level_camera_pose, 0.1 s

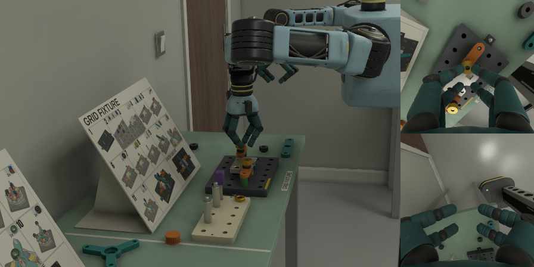R 240 446 1933, 0 100 0, 87 0 -49, 30, tips 19 -23 109, 19 23 109, -19 23 109, -19 -22 109. L 94 504 1511, 0 100 1, 94 0 35, 10, tips 19 14 131, 19 -13 131, -19 -14 131, -19 14 131. Base. Camera 596, -1 30 95, 100 5 0
R560611733500600500587500451030t500500500i500500500m500500500r500500500 L524626628500600501594500535010t500500500i500500500m500500500r500500500 B500500500

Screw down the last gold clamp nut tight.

Rm500499499 L520627628500600500595500468013t500501501i500499501m500499500r500501500
